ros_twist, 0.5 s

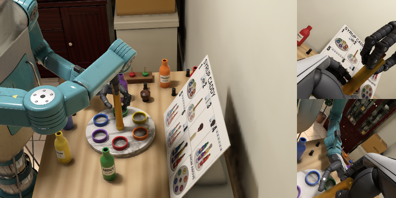R 417 115 205, 0 0 -100, -46 89 0, 18, tips 15 30 124, 21 62 125, 4 62 126. L 416 120 133, 48 -87 -5, -87 -48 0, 36, tips 15 -21 124, 21 -72 125, 4 -72 125. Base. Camera 789 -874 1026, -20 74 -64, 97 23 -4

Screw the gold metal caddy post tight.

right_twist: {linear: {x: -0.002, y: 0.003, z: 0.000}, angular: {x: 0.01, y: 0.01, z: -0.63}}
right_gripper: {position: 0.003}
right_thumb: {thumb_x: 0.001, thumb_y: 0.003, thumb_z: -0.001}
right_index: {index_x: -0.001, index_y: -0.003, index_z: 0.000}
right_middle: {middle_x: 0.000, middle_y: 0.000, middle_z: 0.000}
left_twist: {linear: {x: 0.000, y: 0.000, z: 0.000}, angular: {x: 0.00, y: 0.00, z: 0.00}}
left_gripper: {position: 0.036}
left_thumb: {thumb_x: 0.000, thumb_y: 0.000, thumb_z: 0.000}
left_index: {index_x: 0.000, index_y: 0.000, index_z: 0.000}
left_middle: {middle_x: 0.000, middle_y: 0.000, middle_z: 0.000}
cmd_vel: {linear: {x: 0.000, y: 0.000}, angular: {z: 0.000}}
